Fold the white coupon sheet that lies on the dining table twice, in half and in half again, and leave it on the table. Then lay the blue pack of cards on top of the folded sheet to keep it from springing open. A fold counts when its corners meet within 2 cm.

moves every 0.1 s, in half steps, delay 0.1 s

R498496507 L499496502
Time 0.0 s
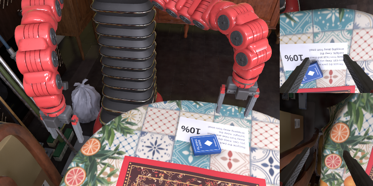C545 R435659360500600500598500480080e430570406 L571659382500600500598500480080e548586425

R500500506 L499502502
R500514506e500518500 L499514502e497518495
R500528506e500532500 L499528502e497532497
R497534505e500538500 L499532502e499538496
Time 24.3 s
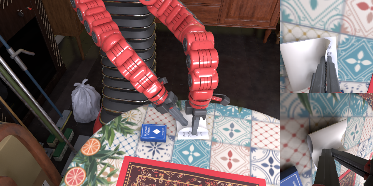C545 R535678384561576480572435475000e465607436 L541680378499600493499493400002e537606432

L499494482502500500538
L496484476506500499500
L497466486508500500519
L498442507510500499500
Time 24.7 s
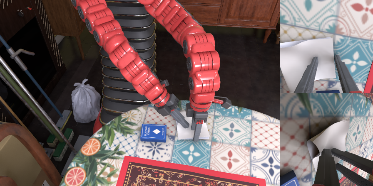C545 R536679384561576479572435475000e466606435 L541678375499600496499496400044e534603426

L501434535508500500494
L502450565506498499500
L500488581
L497528571
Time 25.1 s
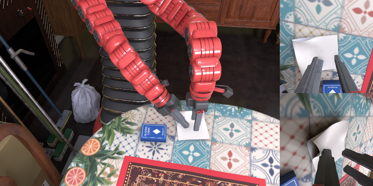C545 R536679384561576479572435475000e466606435 L541669384501600499500499400038e540600434

L497552546
L498556523
L499544511500500502497
L497530503
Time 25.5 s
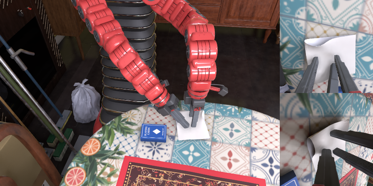C545 R536679384561576479572435475000e466606435 L541679389499600500500500400035e541605439

R494496501 L499520502
R484482504
R477468508
R472464519499500496500
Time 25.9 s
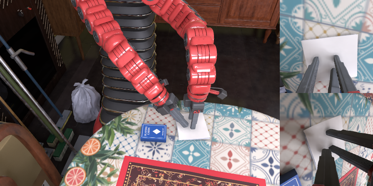C545 R533676385560577479573436475000e464609438 L541681389500600500500500400035e540606438

R474474546495500489500
R473484567493500481500 L499506502500500500500
R473490589493500473500e417580595
R471490604492498467500
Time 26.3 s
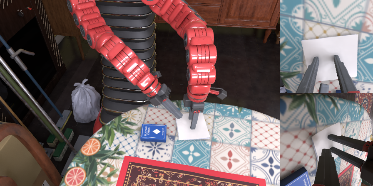C545 R529672395567570476566429477000e453621451 L541681389500600500500500400035e540606438

R466490618489498464500
R465488624489498464500
R470488602492500467500
R482492560495500479500
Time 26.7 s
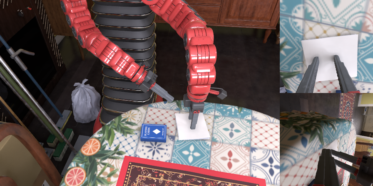C545 R523671416579554472551416483000e438633474 L541681389500600500500500400035e540606438

R496494524
hold
hold
hold
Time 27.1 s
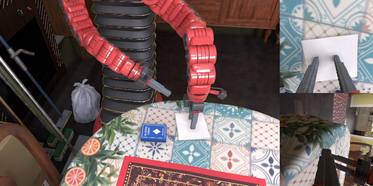C545 R522670419582550471547413484000e436634478 L541681389500600500500500400035e540606438

L499508513500494500500
L501508535500478500500
L500508558500464500500
L500508572502456501503
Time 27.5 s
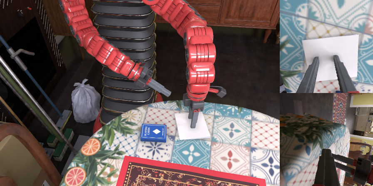C545 R522670418582550471547413484000e436634478 L541681393501600499510499401033e542607443

L499508577502456501503
L498508575502456501500
R498498500 L499510577502456501500
L498510575502456501500
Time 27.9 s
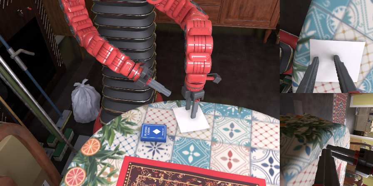C545 R522670419582550471547413484000e436634478 L542681405501600499537499407035e546608454

L498510565502446501500
L497508544502428501500
L497508521502412501500
L496508509500404502500
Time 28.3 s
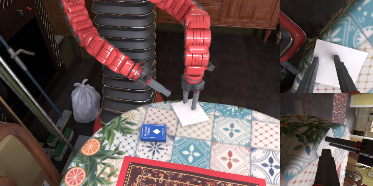C545 R522670419582550471547413484000e436634478 L542681413500600500572500430036e546610462

L495508503500402502500
L497508503500400500500
R500498502 L499508502500400500500
L499508504500400500500
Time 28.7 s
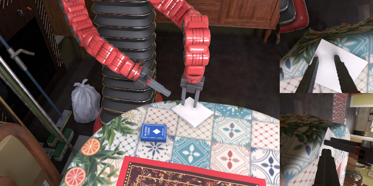C545 R522670419582550471547413484000e436634478 L542681413500600500599500484036e542614462

L499508502500400500500
L499510502500398500500
L499508502500398500500
L499508502500398500500
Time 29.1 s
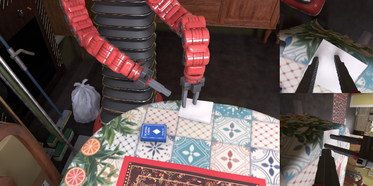C545 R522670419582550471547413484000e436634478 L542681413500600500590500544036e538618461

L499508502500400500500
L499508502500400500500
R498498500 L499510502500400500500
L499508504500400500500
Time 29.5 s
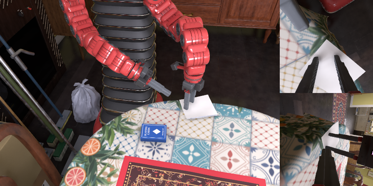C545 R522670419582550471547413484000e436634478 L542681413500600500548500588036e535620460

L499508504500414500500
L499508504500446500500
hold
L500508502500494500497
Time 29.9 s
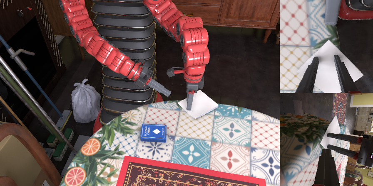C545 R522670419582550471547413484000e436634478 L542681413500600500512500599036e535620460

L500508502500498500490
L500508502500498500497
L499508504500498500505
hold
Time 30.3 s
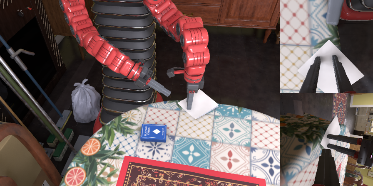C545 R522670419582550471547413484000e436634478 L542681413500600500511500599028e535620460

hold
R500498502
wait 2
Le512498505
hold
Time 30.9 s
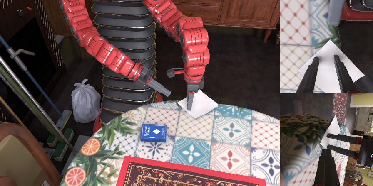C545 R522670419582550471547413484000e436634478 L541681412500600500511500599035e535620460

hold
hold
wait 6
L500508506500498500500
L497510505500486500500
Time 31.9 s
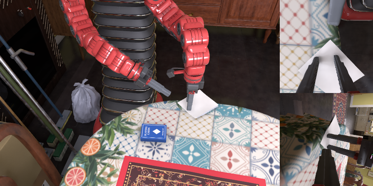C545 R522670419582550471547413484000e436634478 L541681412500600500511500599035e536619460

L496510501500472500500
L494510500500462502500
L491510496500458502500
L490508494500458500500
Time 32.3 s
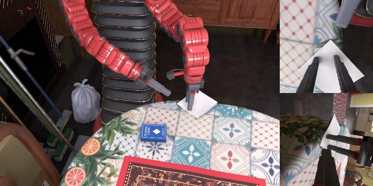C545 R522670419582550471547413484000e436634478 L541681412500600500491500600035e535620459

L490510492500458500500
L489510490500460500500
L489510490500460502500
L491508490500460502500
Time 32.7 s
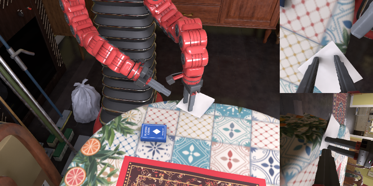C545 R522670419582550471547413484000e436634478 L540681411500600501467500594035e534620457

L491508490500458500500
L493508487500458500500
L493508487500458500500
L495508487499460502500
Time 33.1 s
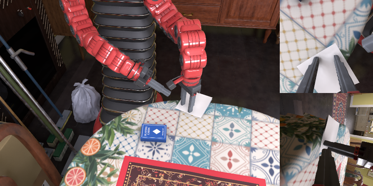C545 R522670419582550471547413484000e436634478 L538681409500600501444499583035e533620456

L495508487498460500500
L495508487500460500500
L495508487500460500500
L496510491500472502500
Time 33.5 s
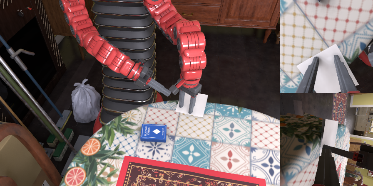C545 R522670419582550471547413484000e436634478 L538681407500600501425500566035e532620453

hold
hold
hold
Le509498504
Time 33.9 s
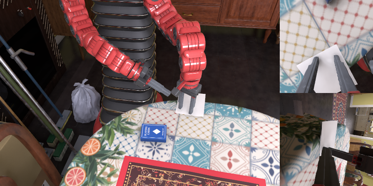C545 R522670419582550471547413484000e436634478 L537681406500600501421500562035e532620453

R500500498
R498504468500492500500
R496508429500484500500
R519516413500482500500
